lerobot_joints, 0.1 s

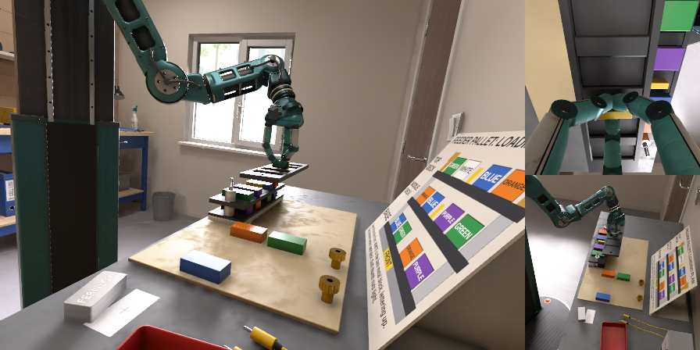R joints -63 23 90 -37 -94 -120, 342 374 150, 0 2 -100, -99 10 0, 5, tips 0 -6 151, 5 3 151, -17 10 152. Torso joints 826. Base. Camera 799 -158 235, -69 71 -17, 70 71 10
{"j1.pos": -63.1, "j2.pos": 23.4, "j3.pos": 89.7, "j4.pos": -36.6, "j5.pos": -94.4, "j6.pos": -119.6, "grip.pos": 3, "thumb_x.pos": 0.0, "thumb_y.pos": -6.5, "thumb_z.pos": 151.3, "index_x.pos": 5.5, "index_y.pos": 3.2, "index_z.pos": 150.9, "middle_x.pos": -17.0, "middle_y.pos": 9.8, "middle_z.pos": 151.9, "t1.pos": 825.5, "forward.pos": 0.0, "left.pos": 0.0, "turn_left.pos": 0.0}

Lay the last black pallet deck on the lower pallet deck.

{"j1.pos": -67.1, "j2.pos": 18.5, "j3.pos": 98.6, "j4.pos": -38.1, "j5.pos": -100.2, "j6.pos": -119.2, "grip.pos": 8, "thumb_x.pos": 0.0, "thumb_y.pos": 12.3, "thumb_z.pos": 139.3, "index_x.pos": -18.3, "index_y.pos": -10.7, "index_z.pos": 132.1, "middle_x.pos": 8.8, "middle_y.pos": -5.0, "middle_z.pos": 135.0, "t1.pos": 825.6, "forward.pos": -0.1, "left.pos": 0.0, "turn_left.pos": 0.0}
